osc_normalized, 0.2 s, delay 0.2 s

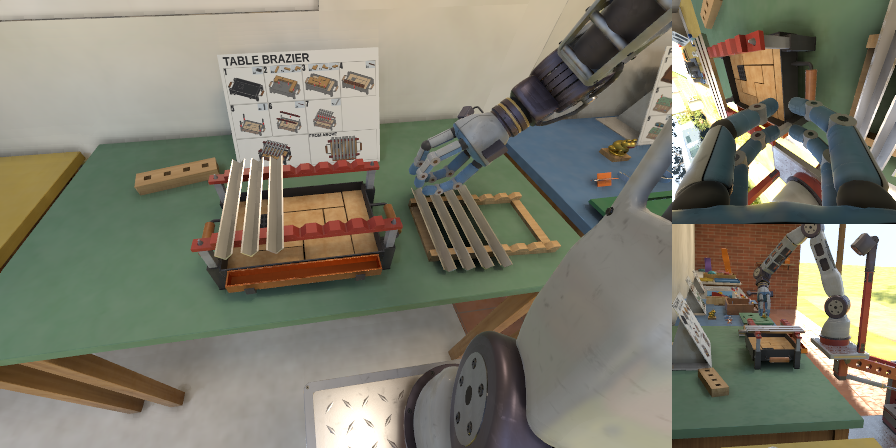R 685 -42 167, 2 70 -71, -3 -71 -71, 11, tips 18 -13 146, 18 13 147, -18 13 147, -18 -13 147. Base. Camera 308 179 503, 65 -9 -76, -14 -99 0

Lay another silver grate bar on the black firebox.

[-0.003, -0.258, -0.111, -0.013, 0.000, -0.015, 0.83, 0.000, 0.000, 0.000, 0.000, 0.000, 0.000, 0.000, 0.000, 0.000, 0.000, 0.000, 0.000, 0.000, 0.000, 0.000]
